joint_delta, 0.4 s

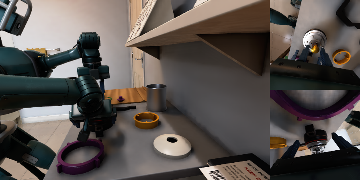R joints 113 70 -122 112 -44 55 110, 400 -193 50, -3 71 -71, -100 -3 0, 110. L joints 105 -5 -88 78 -76 94 4, 401 -114 117, 1 0 -100, 98 18 1, 38. Torso joints 267. Base. Camera 466 -706 286, 14 96 -25, 99 -16 -4

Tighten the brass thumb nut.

L500500500500500500500462
